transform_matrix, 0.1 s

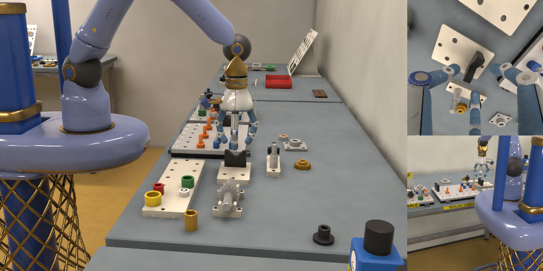R 503 -45 73, 0 0 -100, 0 100 0, 56, tips 0 -36 147, 31 18 146, -31 18 147. Base. Camera 578 -1182 446, -14 94 -30, 99 14 -1
matrix: -1.000 0.000 0.004 0.503 0.000 1.000 -0.002 -0.045 -0.004 -0.002 -1.000 0.073; gripper: 0.056; thumb: 0.000 -0.036 0.147; index: 0.031 0.018 0.146; middle: -0.031 0.018 0.147
base: 0.000 0.000 0.000

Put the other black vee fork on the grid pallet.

matrix: -1.000 0.000 0.004 0.502 0.000 1.000 -0.002 -0.045 -0.004 -0.002 -1.000 0.069
